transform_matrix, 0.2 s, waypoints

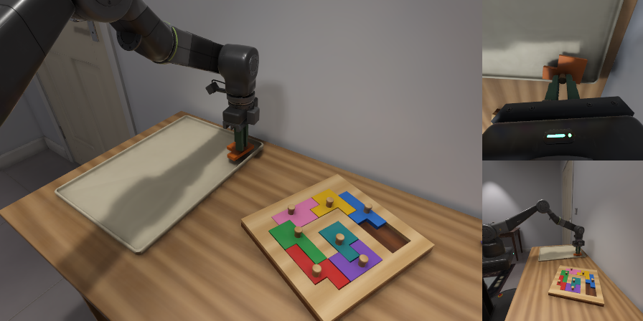R 763 -79 52, 0 0 -100, 100 0 0, 14. Base. Camera 151 -397 513, 71 37 -60, 45 -89 -2
matrix: -0.005 1.000 -0.003 0.763 1.000 0.005 -0.001 -0.079 -0.001 -0.003 -1.000 0.052; gripper: 0.014
base: 0.000 0.000 0.000

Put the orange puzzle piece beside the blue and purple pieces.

matrix: 0.030 1.000 0.002 0.760 1.000 -0.030 0.005 -0.087 0.005 0.002 -1.000 0.078; gripper: 0.000
base: 0.000 0.000 0.001
